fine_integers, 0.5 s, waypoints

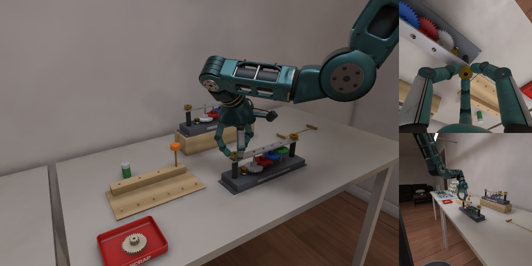R 396 175 907, 0 0 -100, -19 98 0, 22, tips 0 -18 151, 17 10 152, -18 10 152. Base. Camera -151 546 1257, 83 -39 -40, -44 -90 -3
39560,17525,90713,-3031,31267,-32,2245,0,-1845,15103,1718,992,15179,-1756,1014,15170,0,0,0

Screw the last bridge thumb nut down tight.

39594,17746,90748,-3013,31314,30,2779,0,-2140,15014,1905,1142,15094,-2021,1152,15075,1,3,4
